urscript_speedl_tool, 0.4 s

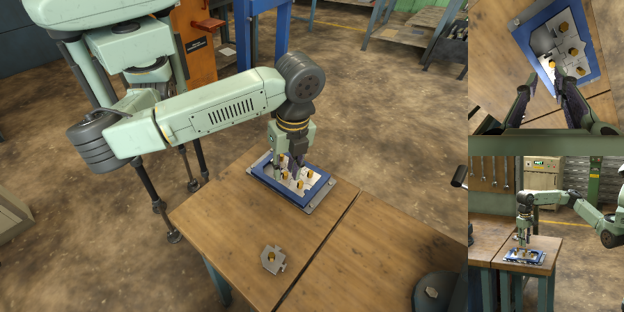R 95 450 375, 0 100 0, 96 0 28, 30. Base. Camera 523, -5 72 69, 100 7 0

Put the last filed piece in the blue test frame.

speedl(in_tool([-0.123, -0.077, -0.004, 0.00, 0.00, -0.12]), a=5)
rq_move(191)
set_base([0.000, 0.000, 0.000])
